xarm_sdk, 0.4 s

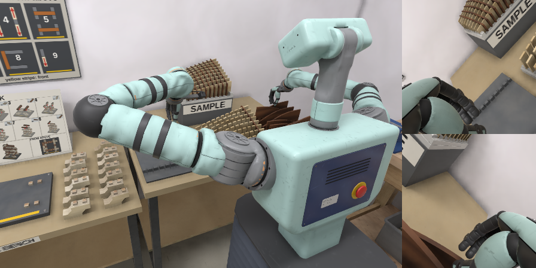R 637 -366 121, 4 0 -100, 100 -5 4, 12, tips 12 26 105, 18 51 105, 3 51 105. L 461 241 221, 1 0 -100, -100 0 -1, 12, tips 13 -27 105, 18 -51 105, 3 -52 105. Base. Camera -317 493 658, 77 -36 -52, -40 -91 4
right.set_servo_cartesian([637.2, -366.0, 121.1, 177.5, 0.1, 87.0])
right.set_gripper_position(129)
right.move_thumb(12.3, 26.4, 104.8)
right.move_index(18.0, 51.2, 105.2)
right.move_middle(3.2, 51.3, 105.3)
left.set_servo_cartesian([461.3, 241.1, 221.1, -179.6, 0.0, -90.1])
left.set_gripper_position(125)
left.move_thumb(13.0, -27.1, 105.0)
left.move_index(18.3, -51.3, 105.0)
left.move_middle(3.1, -51.8, 105.2)
base.move(0.0, 0.0, 0.0)

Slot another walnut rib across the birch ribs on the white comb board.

right.set_servo_cartesian([637.3, -366.1, 110.1, 177.4, 0.1, 87.0])
right.move_thumb(12.5, 26.4, 104.8)
right.move_index(18.1, 51.1, 105.2)
right.move_middle(3.2, 51.4, 105.3)
left.set_servo_cartesian([461.2, 241.3, 221.2, -179.6, 0.0, -90.1])
left.set_gripper_position(128)
left.move_thumb(13.1, -27.2, 105.0)
left.move_middle(3.0, -52.1, 105.5)
base.move(0.0, -0.2, 0.0)
